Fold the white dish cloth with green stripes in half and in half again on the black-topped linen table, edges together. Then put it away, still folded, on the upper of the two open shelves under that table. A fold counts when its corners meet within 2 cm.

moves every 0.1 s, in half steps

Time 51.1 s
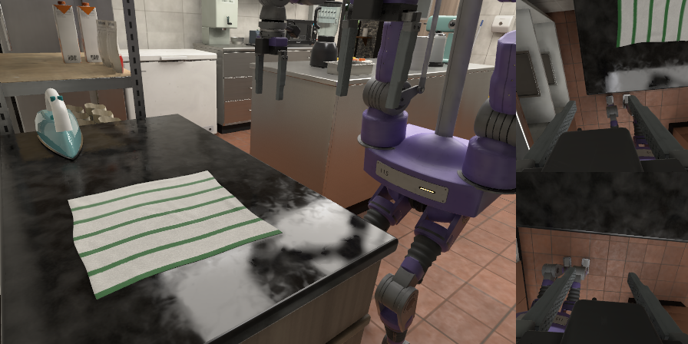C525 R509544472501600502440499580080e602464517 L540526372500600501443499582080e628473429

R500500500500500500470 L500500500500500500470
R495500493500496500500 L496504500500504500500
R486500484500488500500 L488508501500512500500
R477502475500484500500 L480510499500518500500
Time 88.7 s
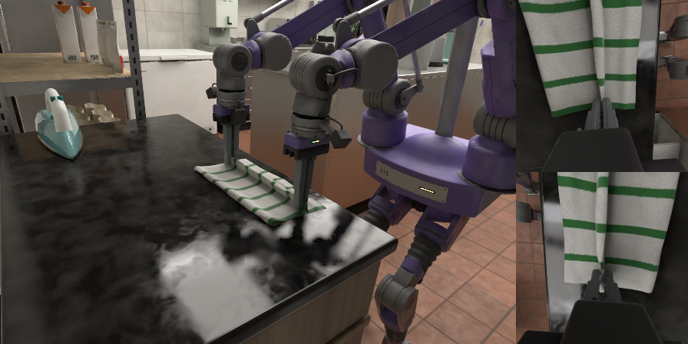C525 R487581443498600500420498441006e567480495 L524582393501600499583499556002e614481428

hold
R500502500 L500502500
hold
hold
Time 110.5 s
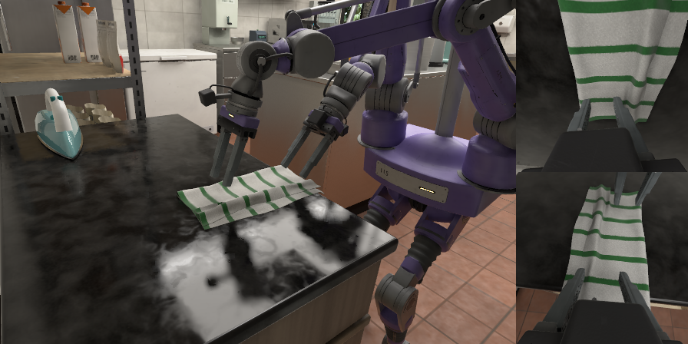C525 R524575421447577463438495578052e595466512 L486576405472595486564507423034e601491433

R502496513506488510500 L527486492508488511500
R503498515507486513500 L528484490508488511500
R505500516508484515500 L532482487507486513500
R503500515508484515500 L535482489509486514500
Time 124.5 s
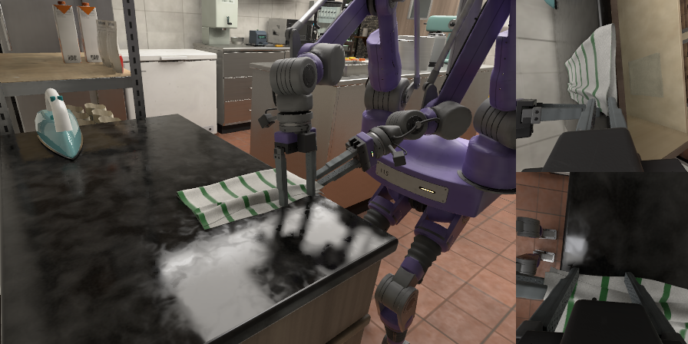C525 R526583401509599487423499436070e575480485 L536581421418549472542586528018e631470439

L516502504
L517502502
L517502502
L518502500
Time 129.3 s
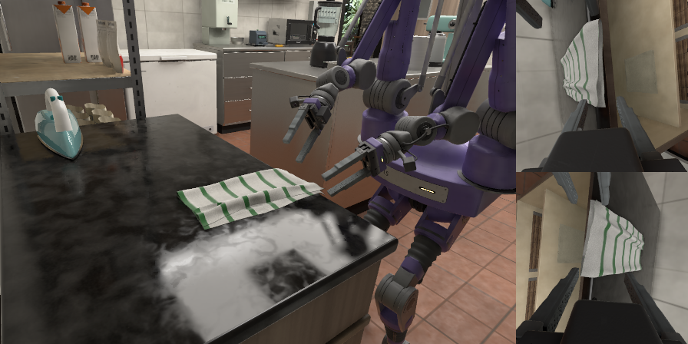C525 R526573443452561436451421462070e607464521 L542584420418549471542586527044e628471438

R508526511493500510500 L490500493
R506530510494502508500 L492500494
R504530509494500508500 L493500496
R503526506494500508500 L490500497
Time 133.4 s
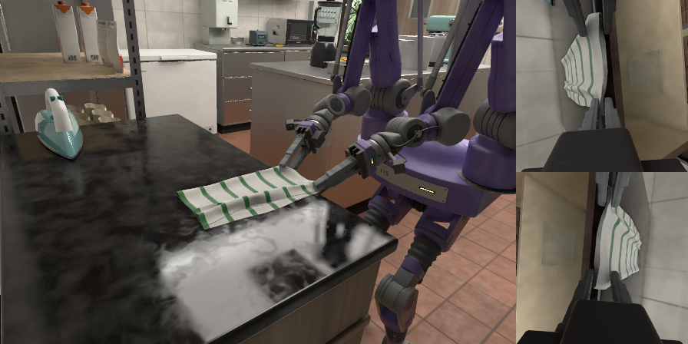C525 R522584438445547431461413471026e580471502 L536584417418549471542586527008e626472437

hold
R500500500500500500496
hold
R500500500500500500496
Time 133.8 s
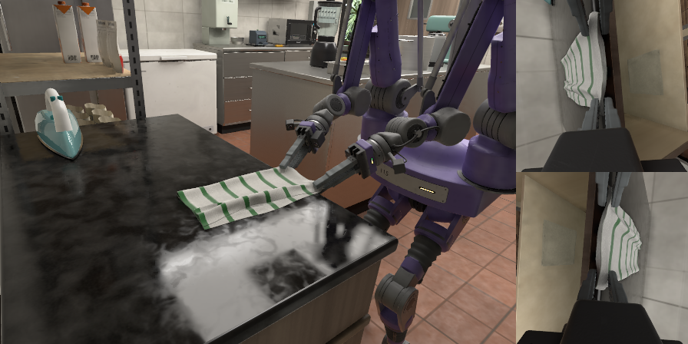C525 R522584438445547431461413471018e580471502 L536584417418549471542586527008e626472437

hold
R500500500500500500496
hold
R500500500500500500497
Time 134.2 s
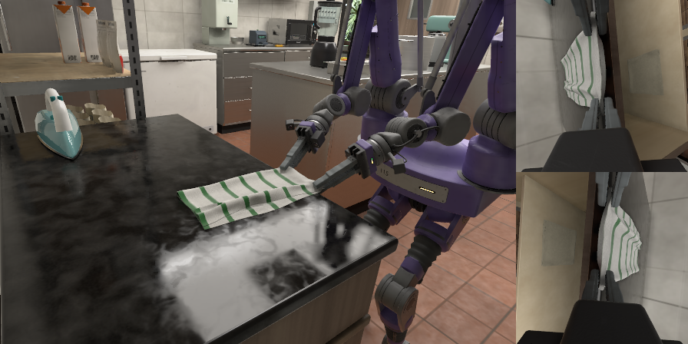C525 R522584438445547431461413471010e580471502 L536584417418549471542586527008e626472437

hold
R502500501500500500497
hold
hold
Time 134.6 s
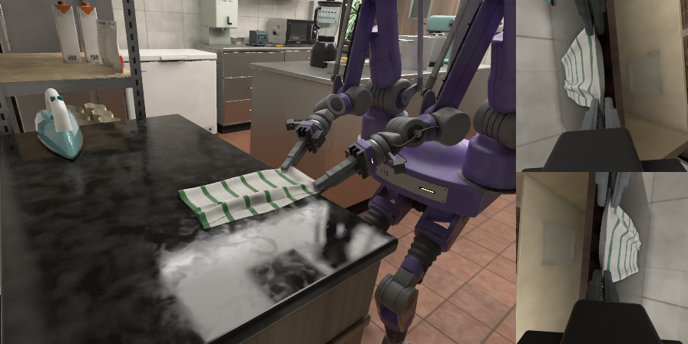C525 R522584438445547431461412471003e581471502 L536584417418549471542586527008e626472437

hold
hold
R500500500501500498505
hold
hold
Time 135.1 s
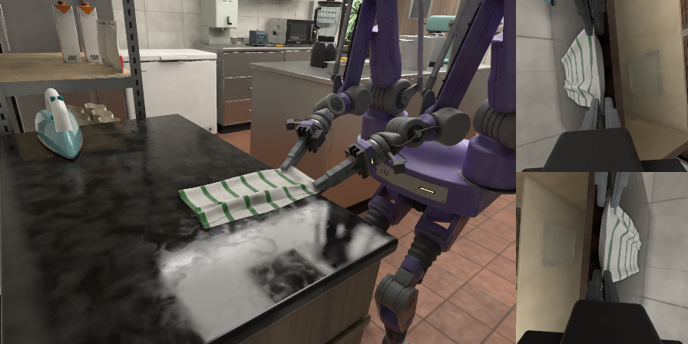C525 R522584438446548431461413471003e581471502 L536584417418549471542586527008e626472437

hold
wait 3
L498498499500500500507
L499496497
hold
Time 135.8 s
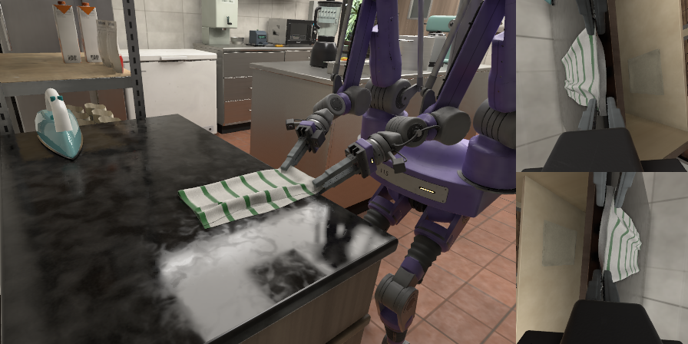C525 R522584438446548431461413471003e581471502 L535584417418549471542586527015e627472437

L502496501
L504496502
L504496502
L504496502
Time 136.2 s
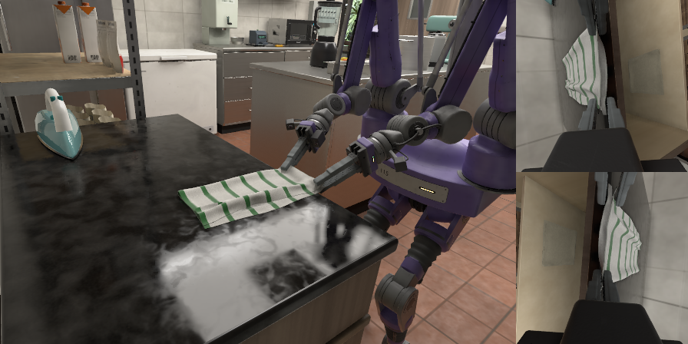C525 R522584438446548431461413471003e581471502 L536583417418549471542586527015e628471438

L504496502
hold
L500498500
hold
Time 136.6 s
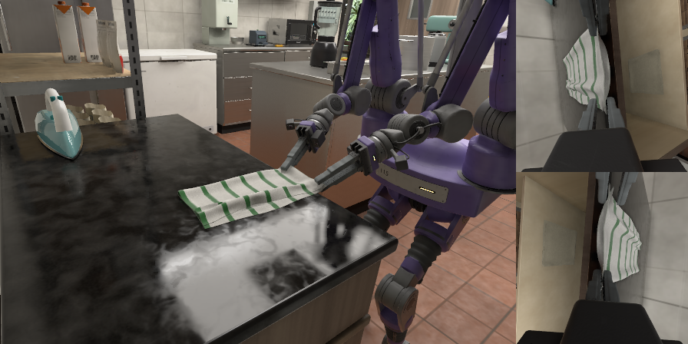C525 R522584438446548431461413471003e581471502 L536582417418549471542586527015e630471438

hold
L502502501500500500496
L502504501
L502504501
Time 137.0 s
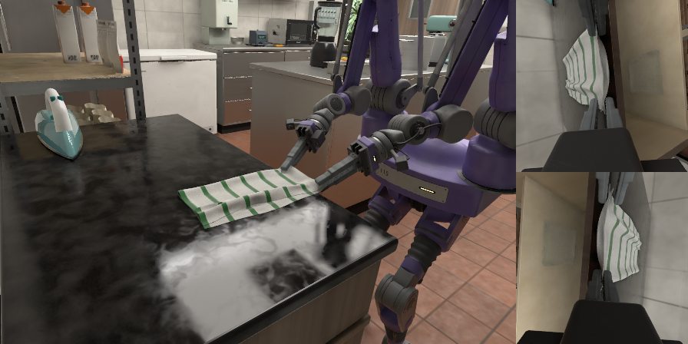C525 R522584438446548431461413471003e581471502 L537583418418549471542586527011e629471438

L502504501500500500497
hold
L500500500500500500497
hold
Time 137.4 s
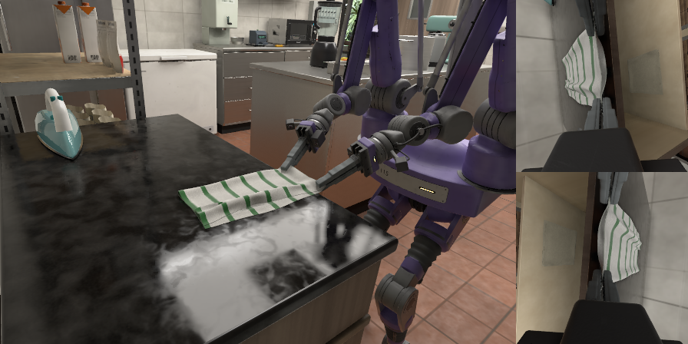C525 R522584438446548431461413471003e581471502 L537583418418549471542586527002e628471438

hold
R500494500 L502494501503500499500
R499488502503500499500 L502488501504500497500
R501484503504500497500 L500482500502500496505
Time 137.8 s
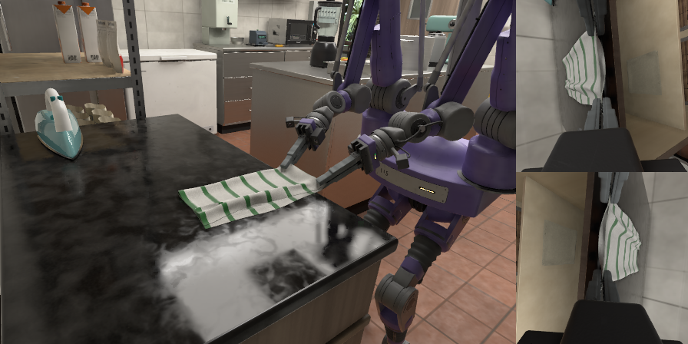C525 R522582439446549432460413469003e584470504 L537581418419551472544585529002e632470438

R502482501503500495500 L498480499502500496500
R499478497503500495500 L498480499503500495500
R499476497503500495500 L498478499505500496500
R501476498503500495500 L498476499505500496500
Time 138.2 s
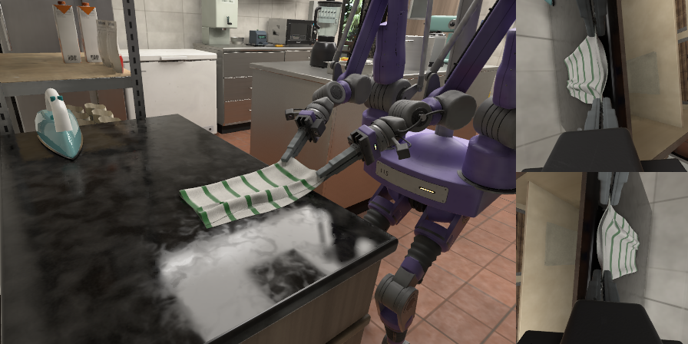C525 R522578438448553433456416467003e593466511 L537577418421555473547583531002e641467441

R500474500505500496500 L500476500503500495500
R500472500505500496500 L500474500505500496500
R501472503503500495500 L502472501505500496500
R502472501503500495500 L502472501504500493500
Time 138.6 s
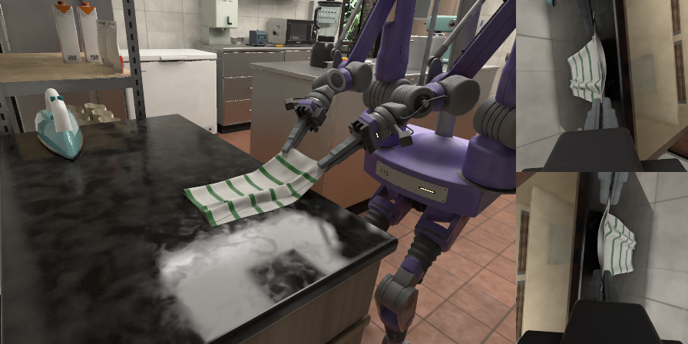C525 R522571439451557434453419465003e603464518 L537571418423559475550580533002e652465443

R500472500505500494500 L501470503504500493500
R501472498505500494500 L502470501505500494500
R503470499504500493500 L502470501505500494500
R502470501505500491500 L500468500505500494500
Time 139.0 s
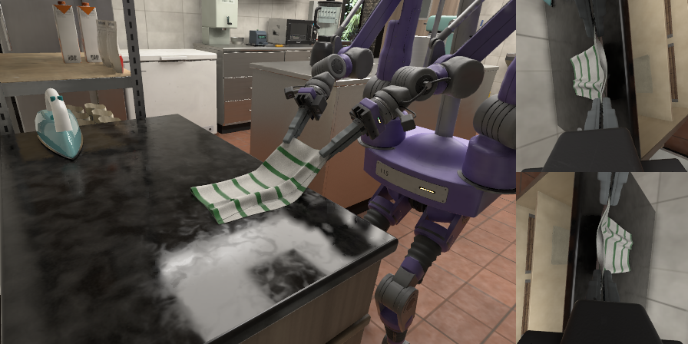C525 R522565438454562437449423462003e611464524 L537564418427564478555575536002e662464446

R499470502506500492500 L500466500505500494500
R498468499505500494500 L499466497506500492500
R498466499505500494500 L497466496506500492500
R500468500505500491500 L499466497506500492500
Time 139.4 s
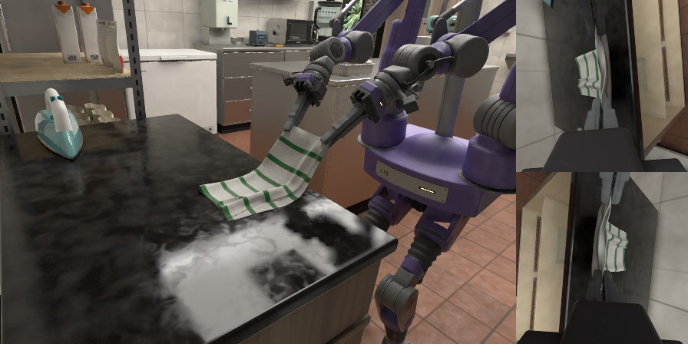C525 R522558438458568440444428458003e617464529 L537556417431569481559570540002e669464448

R502468501505500491500 L501466498504500493500
R500466500505500494500 L502466501504500493500
R500466500505500494500 L502464501505500494500
R500464500504500493500 L499464502505500494500
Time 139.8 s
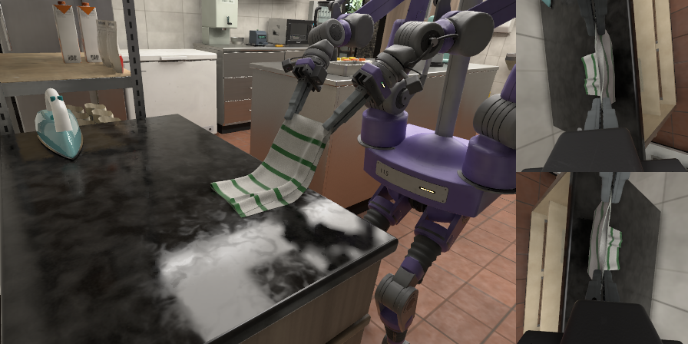C525 R522550439462572442440433456003e620465531 L537549417434574483563565542002e673465449

R501462503504500493500 L497462501505500494500
R504464502505500494500 L499464502505500494500
R504464502505500494500 L504464502505500494500
R502464501504500493500 L504462502504500493500
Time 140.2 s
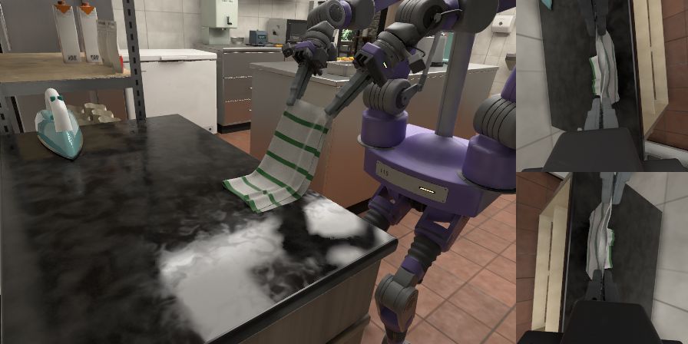C525 R523542439465576445437438453003e622465533 L537540418438578486566560545002e675465450

R502462501504500493500 L502460501503500495500
R502464501505500494500 L501462503505500496500
R501464503505500496500 L503464504505500494500
R503462504503500495500 L503466504504500493500
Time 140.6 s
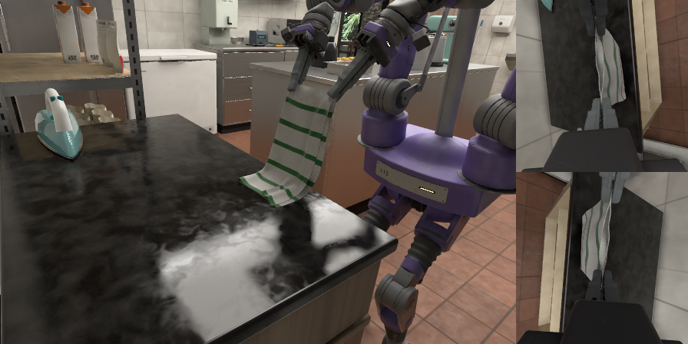C525 R523535439468579448435442451003e623466533 L538533418441580488568557546002e676465450

R503462504503500495500 L503466504504500493500
R503462504505500496500 L502464501505500496500
R504460502505500496500 L502462501504500497500
R505454503502500496500 L505460503502500496500
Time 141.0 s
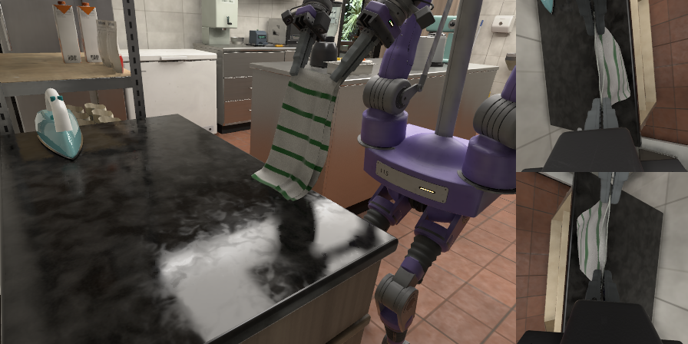C525 R524525440472582450432446450003e623466533 L538524419445583491571552548002e675465450

R504450505502500496500 L506456505
R506454505 L504454505501500498500
R506460505501500498500 L503456504503500499500
R506468505 L505466503503500499500
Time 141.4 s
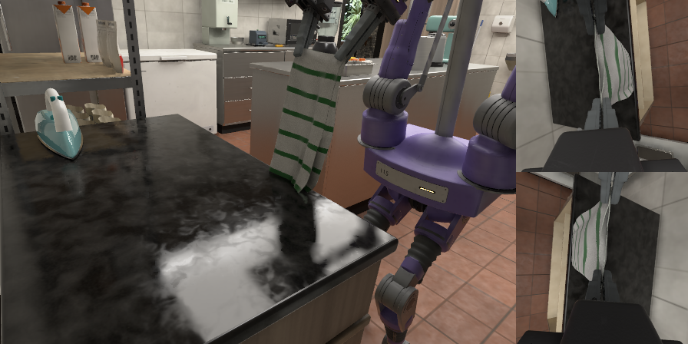C525 R525515441473583451431448449003e623466533 L540514420446584492571550549002e676465449

R507478504501500498500 L507476504501500498500
R511494508 L511492508
R514508512 L514506512
R513518509 L512516511
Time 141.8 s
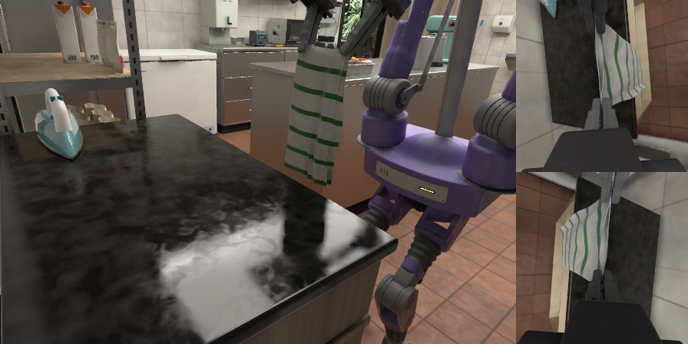C525 R528514443474583451431448449003e625466534 L542513422447584492572550549002e678466450

R511522506 L510522507
R504524502 L505526503501500498500
R497526501 L502526501
R496526498501500498500 L499524497
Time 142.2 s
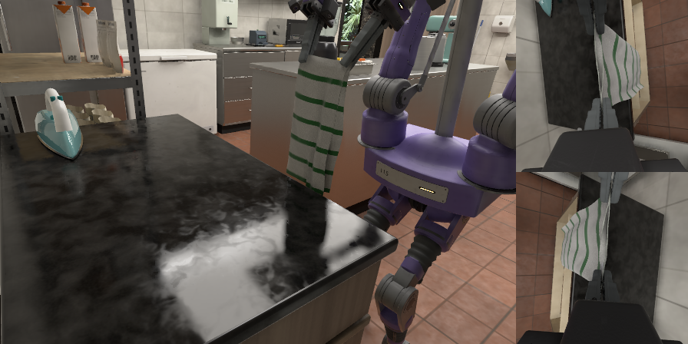C525 R528520444474583451431448449003e627467535 L543519422447585492572549549002e679466450

R499522497 L497522496
R501512498 L499514497
R500504500
hold
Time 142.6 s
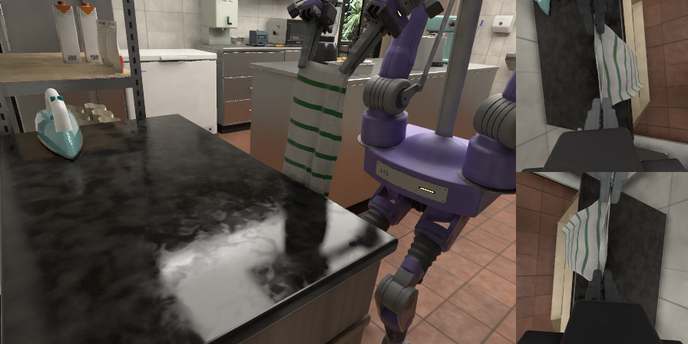C525 R528522443474583451431449449003e626466535 L543521422447585492572549549002e679466450

hold
hold
hold
hold
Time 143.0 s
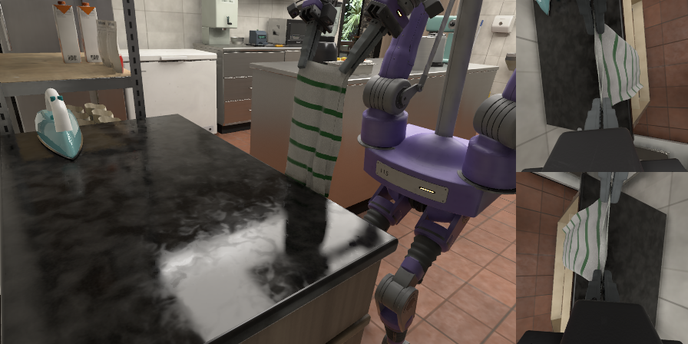C525 R528522443474583451431449449003e626466535 L543521422447585492572549549002e679466450

hold
hold
hold
hold
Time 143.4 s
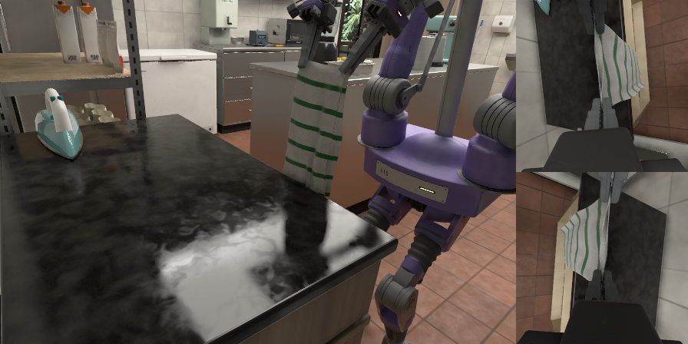C525 R528522443474583451431449449003e626466535 L543521422447585492572549549002e679466450

hold
hold
hold
hold
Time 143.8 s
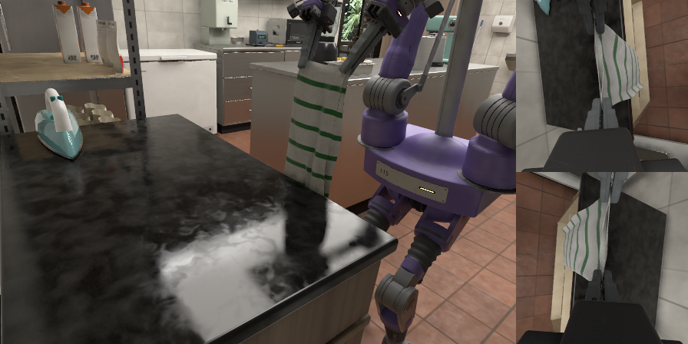C525 R528522443474583451431449449003e626466535 L543521422447585492572549549002e679466450

hold
hold
hold
hold
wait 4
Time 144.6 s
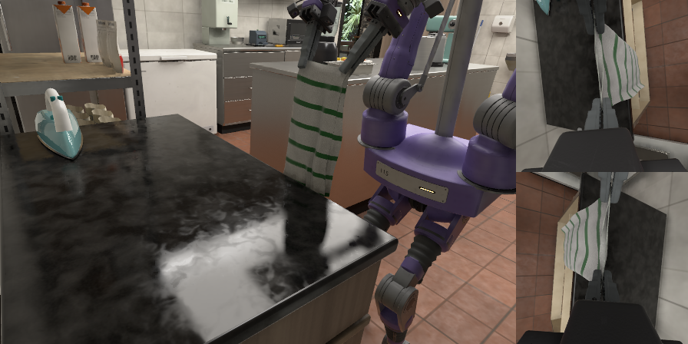C525 R528522443474583451431449449003e626466535 L543521422447585492572549549002e679466450

R496502495 L493500496
R489502490 L487500491
R486502488 L484500487
R485502490 L484500487
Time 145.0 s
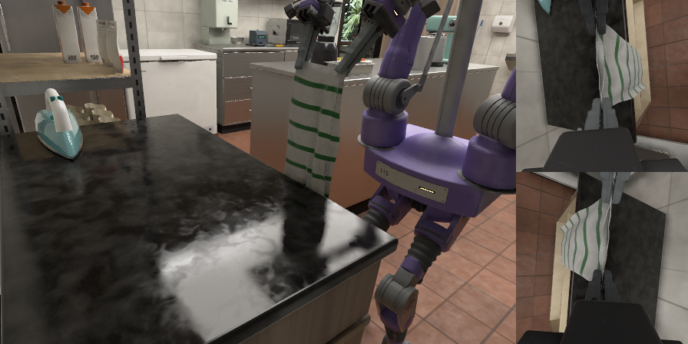C525 R526523441474584451431449449003e624466534 L540521420447585492572549549002e676465450

R483500489 L483498489
R481500488 L481498488
R481500485 L481500485
R479498484 L482502484
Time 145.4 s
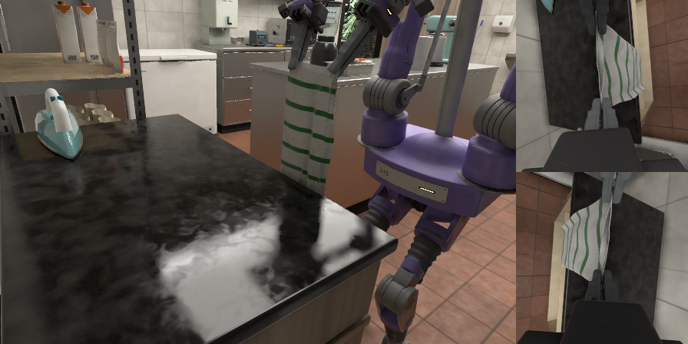C525 R522522439474584451431449449003e620465531 L536521417447585492572549549002e672465449

R479498484 L480500483
R476498485 L475500483
R474500484 L474502484
R476504485 L475504483
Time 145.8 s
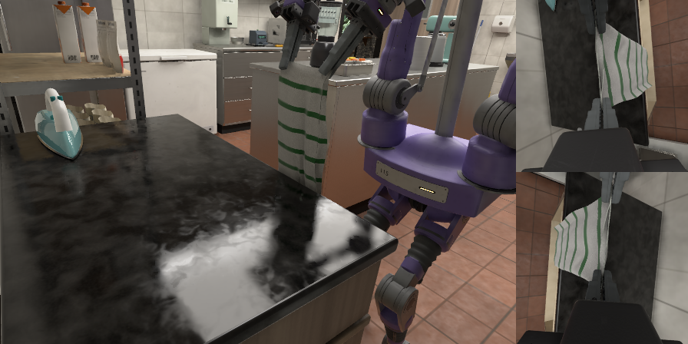C525 R516522435474584451431449449003e615464527 L531522413447585492572549549002e666464448

R477506483 L476504481
R476506481 L474504480
R474506480 L473506479
R474506480 L473508479
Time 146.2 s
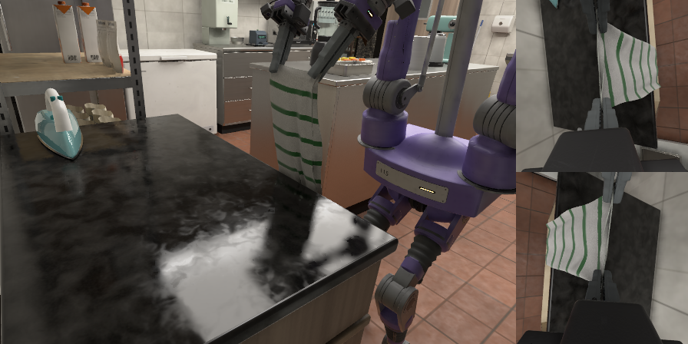C525 R511524431474584451431449449003e610464523 L525523409447585492572549549002e659464446

R474506480 L474510480
R473508479 L476510481
R473510479 L473510482
R474510480 L472512481
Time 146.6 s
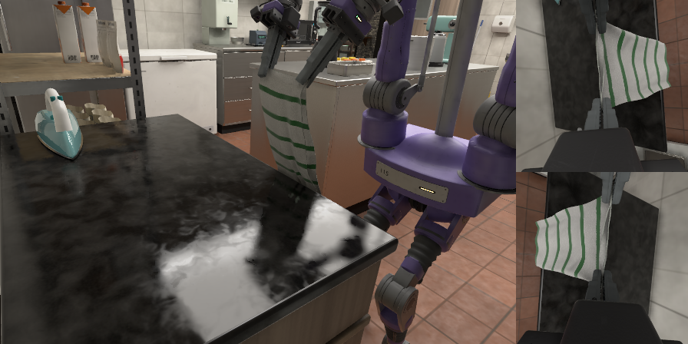C525 R505526426474584451431449449003e603464519 L519525405447585492572549549002e653464444

R473512479 L472514481
R473516479 L473514479
R473518482 L474516480
R475518483499500502500 L476516481499500502500
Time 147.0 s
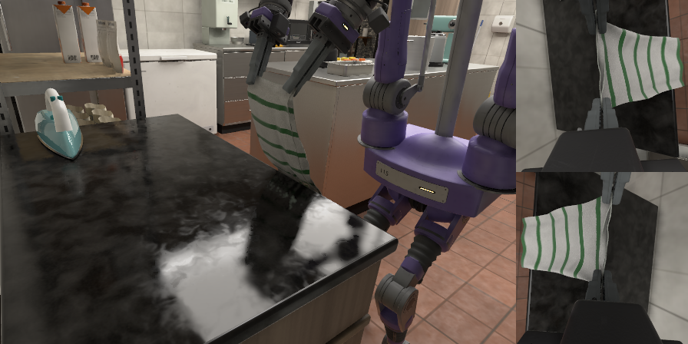C525 R499529422474583451431449449003e597465514 L513528400447585492572549549002e646466441

R475516483 L478516482
R476518481498500504500 L475516483498500504500
R474518480498500504500 L474516484
R476516481498500504500 L476516485498500504500
